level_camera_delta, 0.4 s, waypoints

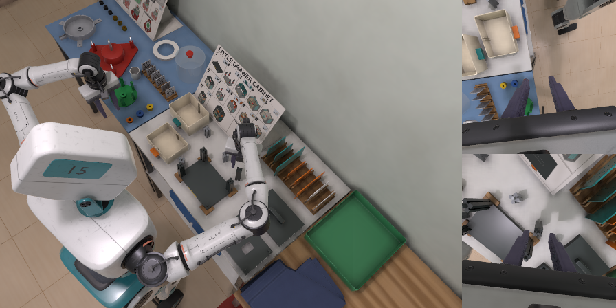R 101 1272 595, 0 100 0, 97 0 -23, 44. L -405 1155 763, 0 100 0, -78 0 -63, 44. Base. Camera 1402, 4 89 45, 100 -5 0

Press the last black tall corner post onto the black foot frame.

R499507500501500500500 L500500500500500500500 B500500500
